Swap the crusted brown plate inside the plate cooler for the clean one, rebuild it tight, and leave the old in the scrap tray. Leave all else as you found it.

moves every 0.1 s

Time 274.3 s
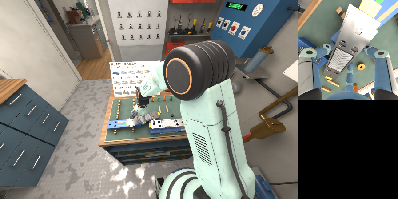C548 R485653344485599497459497591063t500454646i528519645m470525646e525527297 E495549

R500500504
R500500504500499500500
R500500504
R500500503
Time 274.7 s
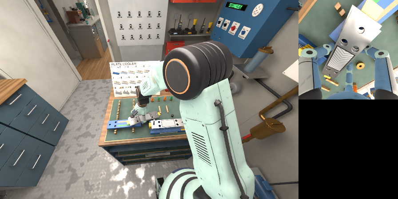C548 R485653346486599497458496591064t500454646i528520645m468523646e524528297 E495549

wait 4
R500500500t500502500i500497500m502495500
Rt500499500i499500500m501500500
Rt500498500i502501500m498501500
Rt500497500i504502500m496502500
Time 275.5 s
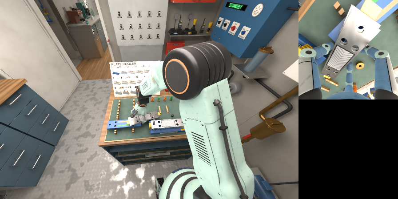C548 R485653346486599497458496591066t500451647i528521646m468524646e524528298 E495549

Rt500491500i516507500m487505500
Rt500490499i519507500m487504500
Rt500496500i513505501
Rt500503500i506501500m496500500
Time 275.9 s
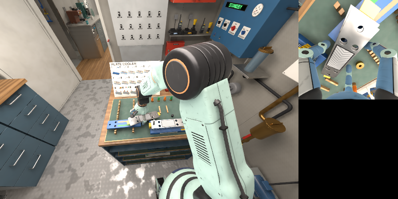C548 R485653346486599497458496591091t500442646i544527646m456528646e524528298 E495549

hold
Ri500499500
hold
Rm499500500
hold
R502500501500500501500
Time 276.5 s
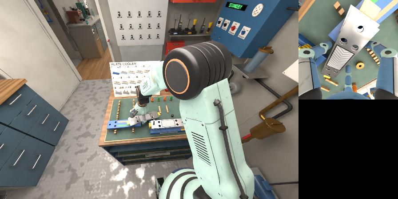C548 R485653346485599497458496591091t500446646i546527646m454527646e524528298 E495549

R505501502500500502500
R508501504499500503500
R509501505499500504500
R509502504500500504500
